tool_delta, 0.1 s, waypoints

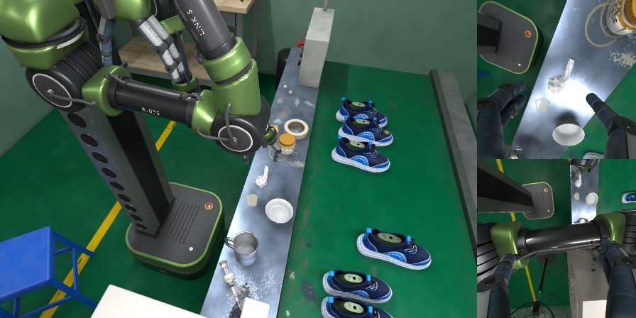R -185 281 467, 0 100 0, 96 0 -29, 126, tips 0 -75 146, 12 74 147, -12 74 147. L 78 814 684, -3 100 -3, 100 3 4, 93, tips 0 55 146, 12 -55 147, -12 -55 147. Camera 1680, -1 77 64, 100 1 0

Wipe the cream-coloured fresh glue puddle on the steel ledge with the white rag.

R500499500 L481501509498503525495t500497500i500504500m500504500
